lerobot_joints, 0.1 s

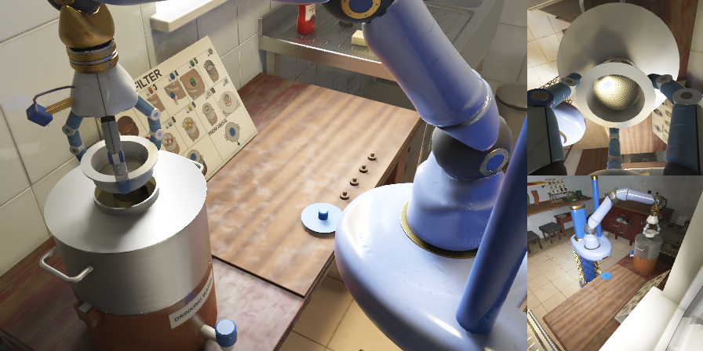R joints -64 33 -29 68 17 84 67, 413 385 368, -4 -1 -100, 86 -50 -3, 100, tips 0 -60 147, 49 27 147, -50 27 147. Torso joints 584. Base. Camera -148 672 805, 54 -57 -62, -73 -68 -1
{"j1.pos": -63.7, "j2.pos": 33.4, "j3.pos": -28.7, "j4.pos": 68.0, "j5.pos": 16.7, "j6.pos": 84.4, "j7.pos": 67.1, "grip.pos": 70, "thumb_x.pos": 0.0, "thumb_y.pos": -60.4, "thumb_z.pos": 147.1, "index_x.pos": 49.4, "index_y.pos": 27.2, "index_z.pos": 146.7, "middle_x.pos": -49.8, "middle_y.pos": 26.9, "middle_z.pos": 146.9, "t1.pos": 584.4, "forward.pos": 0.0, "left.pos": 0.0, "turn_left.pos": 0.0}

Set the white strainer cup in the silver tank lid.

{"j1.pos": -63.9, "j2.pos": 33.7, "j3.pos": -28.4, "j4.pos": 69.4, "j5.pos": 16.8, "j6.pos": 82.4, "j7.pos": 66.9, "grip.pos": 60, "thumb_x.pos": 0.0, "thumb_y.pos": -52.7, "thumb_z.pos": 147.5, "index_x.pos": 42.6, "index_y.pos": 22.5, "index_z.pos": 146.9, "middle_x.pos": -42.7, "middle_y.pos": 21.2, "middle_z.pos": 146.9, "t1.pos": 584.4, "forward.pos": 0.0, "left.pos": 0.1, "turn_left.pos": 0.0}
